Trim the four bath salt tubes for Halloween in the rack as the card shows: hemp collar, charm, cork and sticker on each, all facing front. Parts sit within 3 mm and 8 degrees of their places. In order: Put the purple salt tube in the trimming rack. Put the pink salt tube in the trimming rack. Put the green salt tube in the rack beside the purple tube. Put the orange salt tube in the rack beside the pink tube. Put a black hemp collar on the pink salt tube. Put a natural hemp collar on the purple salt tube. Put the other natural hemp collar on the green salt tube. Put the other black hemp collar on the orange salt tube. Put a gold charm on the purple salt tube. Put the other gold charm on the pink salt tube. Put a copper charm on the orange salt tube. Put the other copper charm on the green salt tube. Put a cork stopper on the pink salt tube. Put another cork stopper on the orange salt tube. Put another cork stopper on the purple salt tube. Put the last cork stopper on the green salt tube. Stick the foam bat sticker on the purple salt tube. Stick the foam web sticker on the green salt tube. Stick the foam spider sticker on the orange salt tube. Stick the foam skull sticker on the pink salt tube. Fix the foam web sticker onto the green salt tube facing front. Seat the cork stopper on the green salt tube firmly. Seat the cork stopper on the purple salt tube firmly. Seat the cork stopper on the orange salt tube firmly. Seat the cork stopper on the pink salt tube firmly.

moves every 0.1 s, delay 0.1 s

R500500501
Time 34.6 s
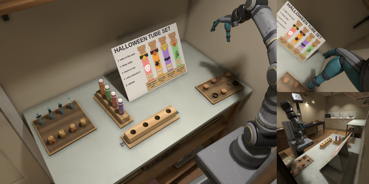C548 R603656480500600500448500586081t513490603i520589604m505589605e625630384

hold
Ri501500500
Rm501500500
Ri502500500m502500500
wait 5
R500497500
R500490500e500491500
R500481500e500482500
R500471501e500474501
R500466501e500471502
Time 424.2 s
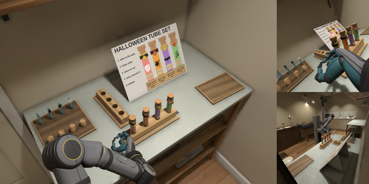C548 R485713373415533541543498590011t514521591i515554591m506537558e459645324

R555501506507521512500t500502499e536511519
R554502514506519511500e535512517
R553504523506517509500e534514516
R552506531505514508500e533514514
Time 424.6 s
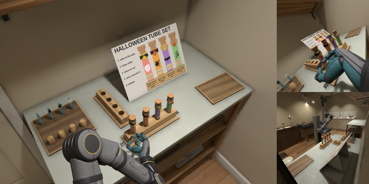C548 R502712375423519561562499579011t514522591i515554591m506537558e470648331

R550507536505513506500e530516513
R550508538504512506500e529518511
R550508538504512506500e528519510
R550509538504512506500e527521509
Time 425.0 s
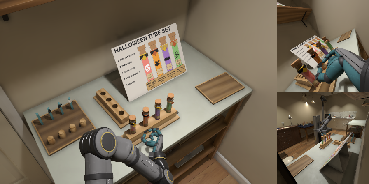C548 R518714386431509572572500569011t514522591i515554592m506537558e480653335

R544509537504510505500
R537509535503508503500
R526507533
R517504530
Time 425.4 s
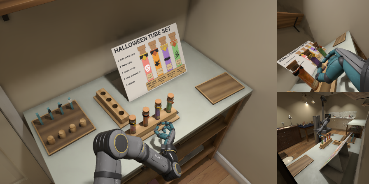C548 R531716396438503578578502562011t514522591i515554592m506537558e488660338

R508502527
R502501523
R498500519
R495500515
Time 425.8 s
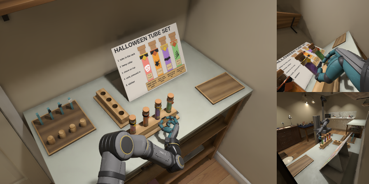C548 R536718405440501580580502560011t514522591i515554592m506537558e491663339

R494500513
R493500512
R494500509
R496500505
